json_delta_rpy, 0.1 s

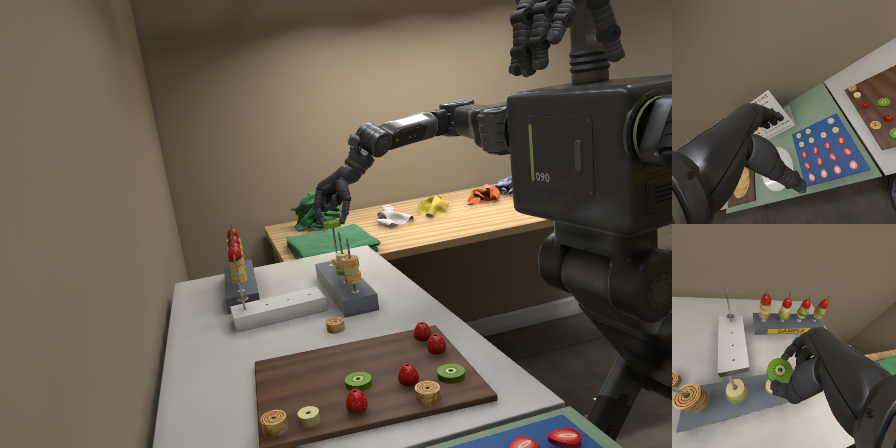R 348 -469 180, 24 29 -93, 77 -64 0, 22, tips 15 21 124, 15 72 126, 6 45 62, -10 42 56, -22 42 51. L 360 327 484, 0 0 -100, -100 1 0, 96, tips 15 12 123, 21 -106 124, 4 -106 125, -13 -107 122, -28 -104 102. Base. Camera 785 761 480, -33 -91 -23, -92 37 -13

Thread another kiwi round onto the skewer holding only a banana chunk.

{"right": {"position": {"x": -0.1, "y": 0.1, "z": -8.9}, "grip": 0.07}}
